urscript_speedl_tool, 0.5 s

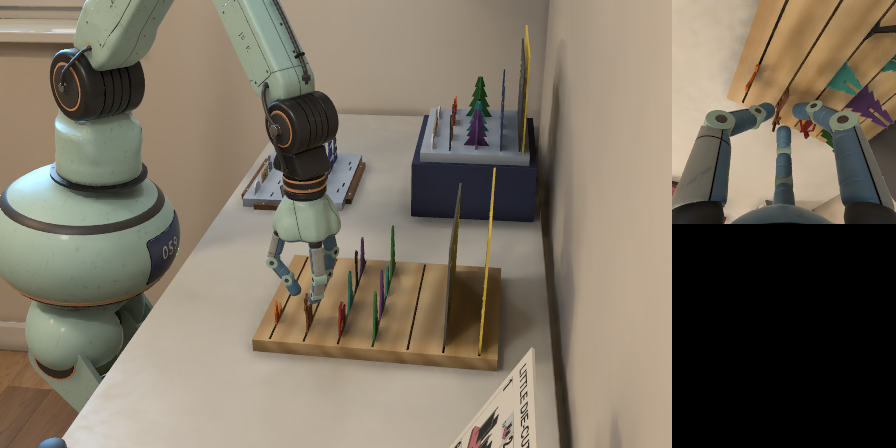R -55 627 1116, 0 100 0, 98 0 -19, 24, tips 0 -20 146, 17 10 146, -17 10 146. Base. Camera 712, -1 43 90, 100 3 0

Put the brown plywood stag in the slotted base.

speedl(in_tool([0.001, 0.001, 0.060, 0.01, -0.01, 0.00]), a=5)
rq_move(213)
set_thumb([0.000, 0.000, 0.000])
set_index([0.000, 0.000, 0.000])
set_middle([0.000, 0.000, 0.000])
set_base([0.000, 0.000, 0.000])
